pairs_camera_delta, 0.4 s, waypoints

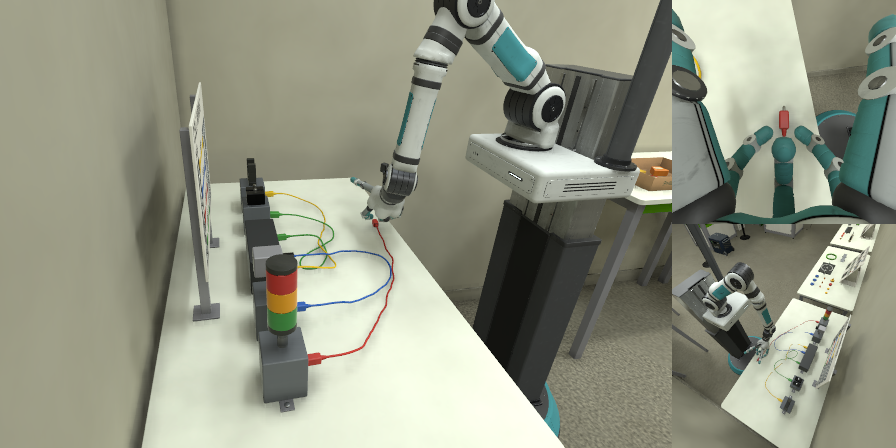R 127 -31 1269, -12 30 95, 62 77 -17, 96, tips 0 -125 122, 111 -36 130, 13 18 146, 12 -17 93, -22 -7 146. Base. Camera 597, 5 -89 -46

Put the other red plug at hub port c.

position x=-3 y=+21 z=+28 grip=-1 index index_x=+0 index_y=+0 index_z=+0 middle middle_x=+0 middle_y=+0 middle_z=+0 ring ring_x=+0 ring_y=+0 ring_z=+0 little little_x=+0 little_y=+0 little_z=+0 | base forward=+0 left=+0 turn_left=+0.0
